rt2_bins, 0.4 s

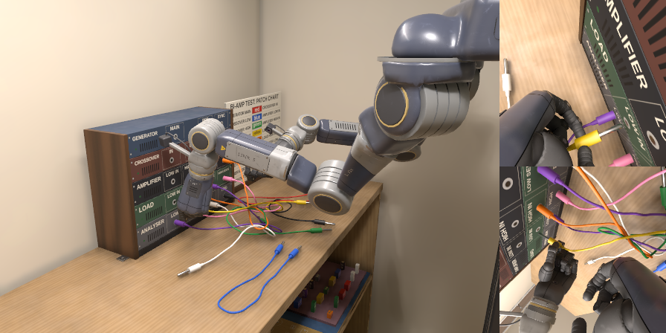R 513 -16 1030, 17 95 27, 17 24 -95, 12, tips 17 28 107, 17 66 108, 7 44 74, -10 41 66, -21 39 59. L 621 80 909, 37 -65 -66, 0 -71 71, 2, tips 18 -34 106, 19 -57 108, 6 -45 62, -10 -44 55, -22 -42 50. Base. Camera -5 840 1311, 49 -82 -28, -86 -51 -1

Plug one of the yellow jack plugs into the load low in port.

0 128 128 128 128 128 128 222 128 128 128 128 128 128 128 128 128 128 128 128 128 128 128 129 128 128 128 128 128 254 128 128 128 128 128 128 128 128 128 128 128 128 128 128 128 128 128 128
